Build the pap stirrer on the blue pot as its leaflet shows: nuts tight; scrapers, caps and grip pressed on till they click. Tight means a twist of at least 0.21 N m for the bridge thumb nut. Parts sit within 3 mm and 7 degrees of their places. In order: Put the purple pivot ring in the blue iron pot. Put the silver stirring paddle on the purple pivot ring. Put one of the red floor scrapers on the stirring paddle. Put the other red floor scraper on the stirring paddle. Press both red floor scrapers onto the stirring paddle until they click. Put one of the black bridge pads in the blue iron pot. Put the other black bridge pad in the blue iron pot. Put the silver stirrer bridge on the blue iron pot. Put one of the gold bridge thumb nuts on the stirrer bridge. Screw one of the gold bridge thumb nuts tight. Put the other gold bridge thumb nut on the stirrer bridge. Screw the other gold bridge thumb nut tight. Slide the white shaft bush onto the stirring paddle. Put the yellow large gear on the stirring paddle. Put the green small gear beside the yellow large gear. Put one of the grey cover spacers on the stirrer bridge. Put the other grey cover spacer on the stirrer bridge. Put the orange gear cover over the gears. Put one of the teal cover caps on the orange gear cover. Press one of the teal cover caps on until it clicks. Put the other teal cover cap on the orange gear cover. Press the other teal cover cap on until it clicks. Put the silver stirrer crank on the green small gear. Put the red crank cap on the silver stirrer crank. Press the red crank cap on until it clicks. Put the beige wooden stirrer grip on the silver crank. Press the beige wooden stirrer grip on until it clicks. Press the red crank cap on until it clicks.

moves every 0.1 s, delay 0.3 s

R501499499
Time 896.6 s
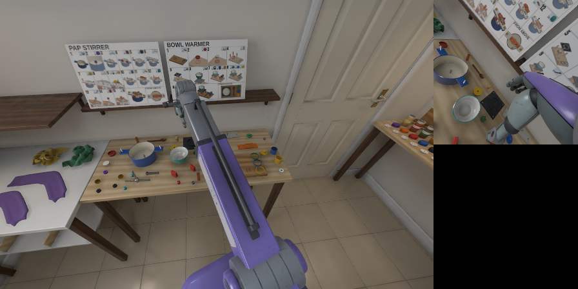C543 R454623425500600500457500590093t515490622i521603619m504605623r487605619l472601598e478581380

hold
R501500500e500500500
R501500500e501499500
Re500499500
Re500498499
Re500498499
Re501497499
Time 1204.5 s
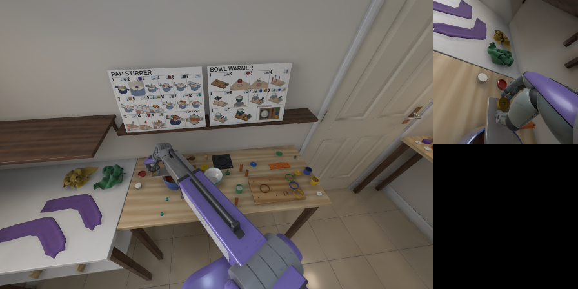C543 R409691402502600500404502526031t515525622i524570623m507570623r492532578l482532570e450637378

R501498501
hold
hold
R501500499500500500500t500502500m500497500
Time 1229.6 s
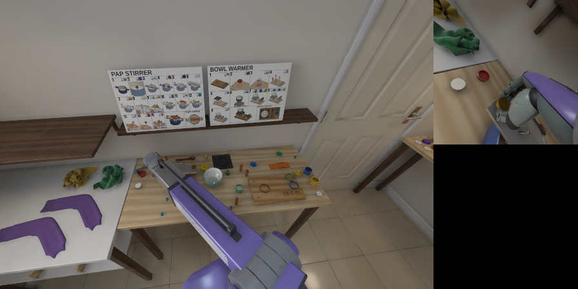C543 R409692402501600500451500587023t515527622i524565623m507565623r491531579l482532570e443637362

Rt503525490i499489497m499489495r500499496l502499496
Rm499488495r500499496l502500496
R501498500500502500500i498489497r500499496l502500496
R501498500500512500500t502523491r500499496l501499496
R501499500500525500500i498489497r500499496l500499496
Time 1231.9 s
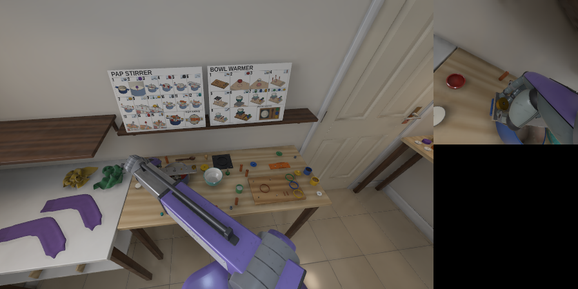C543 R409692402501600500522500598022t513527621i525565622m504564622r492528566l483531557e425638358

R502499499499463500500t501501500i499500500r499502507l500500509
R503499499500452501500m501500500r499502506l500501508
R502498499500451501500r500502504l500501506
R502498501501467501500r500501502
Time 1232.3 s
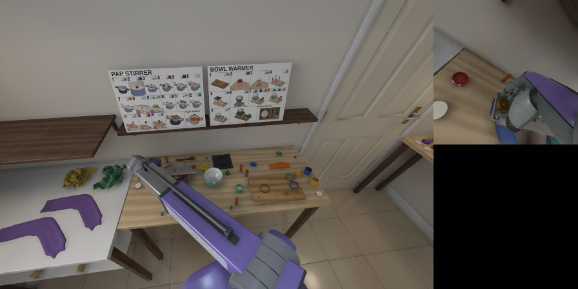C543 R409692402501600499505501600032t514523621i524570623m506569622r492529572l482531562e428638358

R501498501l500501502
R501499500500497501500l500500502
hold
hold
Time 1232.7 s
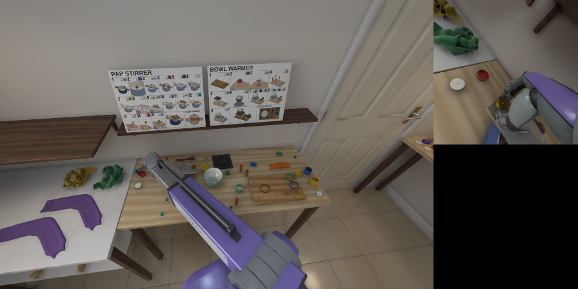C543 R409692402501600500452500588030t515525621i524570623m506570622r491531578l482532569e442637361

R501499499
R500499498499500501500t500504500i500496500m500496500
hold
Ri500496500
R502499500t500503500i500496500m500501500
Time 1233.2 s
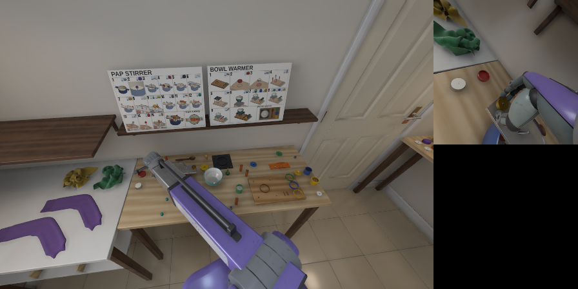C543 R409692402501600500451500587030t515525621i524570623m506570622r491531578l482532570e443637362

Rt500503500i500496500
Rt500499500i500499500m500499500
Rt501510497i499494498m500494498r500499498l501500499
Rt502521492i498489497m500488496r500499496l501500497
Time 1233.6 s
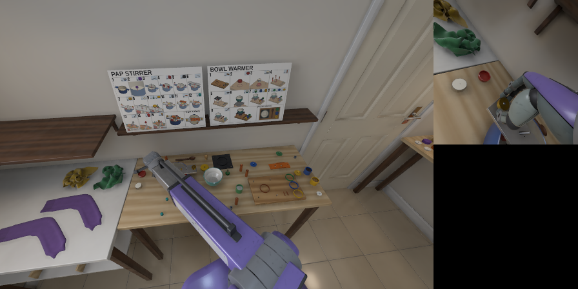C543 R409692402500600499451500587023t515528622i524566623m506567623r491531578l482532570e443637362

Rt503529487i497484495m499484494l502499496
Rt502522491i498488497m499489496r500499496l502499496
R501499500500503500500i498488497m500489496r500499496l502499496
R501499500500514500500m500489496r500499496l501499496
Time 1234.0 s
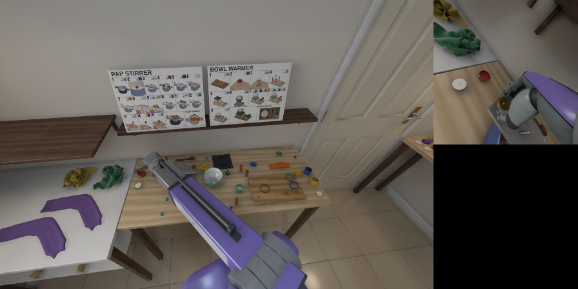C543 R409692402500600499451501587020t515530621i524564623m506566622r491531577l482532569e443637362

R501499500500526500500r500499496l501499496
R501499500500532500500t503523490i498487496m500488495r500499496l500500497
R501499500500534500500t504526488i497485495m500486494r500499496l500500498
R502499500500534499500t505529486i497483495m500484493r500499496l500500498
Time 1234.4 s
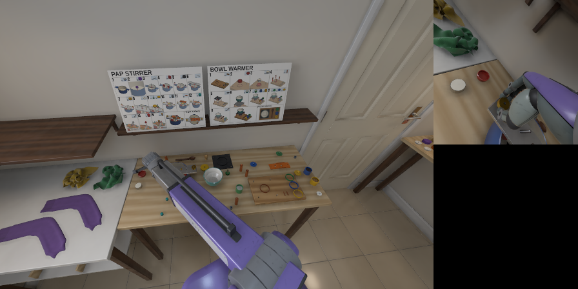C543 R409692402500600499458501591019t515531621i524564623m506565622r491530573l484530563e441638361

R502499500500532499500t505531485r500499496l500501498
R501499500500520500500i497482495m499484493r500500496
R501499500500507500500t504528487i497484495m499486494r500500496l500501499
Rt504521492i498489497m500489496l500500499
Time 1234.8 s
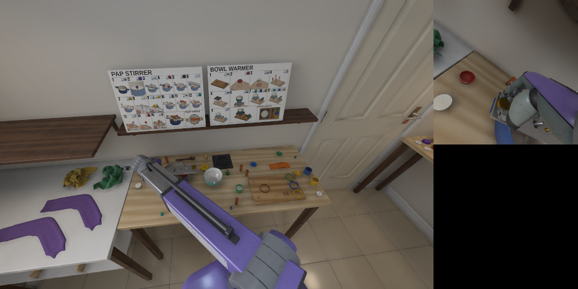C543 R409692401500600499504501600018t515531621i524564623m506565622r492528569l484530559e430638358

R502499500t504523490i497487496m500488495r500500497
R502499500500500500500t503519493i498490497m500491496
Rt501507498i499496499m499497499r500501500
Rt499500500i501500500m499500500r500500501
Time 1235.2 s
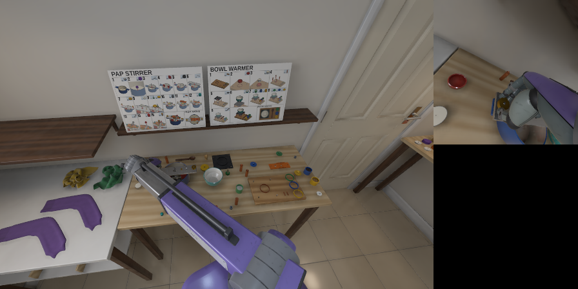C543 R409692401500600500522500598018t515531621i524563623m506565622r492528565l483531556e426638358

Rt500499500i500501500m500501500
hold
Ri499501500m500501500
Rt500498499i499503500m500503500
Rt500497499i500504500m500504500
Rt500497499i500503500m500502500
Rt500497500r500500503l500500502
R501499499500497500500t500499501r500501506l500501508
